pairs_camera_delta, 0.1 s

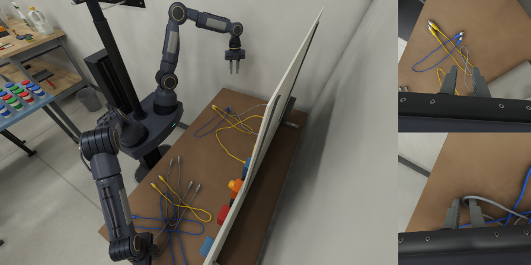R -175 478 698, 19 63 75, -9 -75 65, 16. L 213 -369 1087, 7 84 53, 100 -7 -2, 25. Base. Camera 1652, -6 -65 -76

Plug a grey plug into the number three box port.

R: position x=+0 y=+5 z=+6 rotation rx=-0.1 ry=+0.0 rz=+0.0 | L: position x=+0 y=+0 z=+0 | base forward=+0 left=+0 turn_left=+0.0
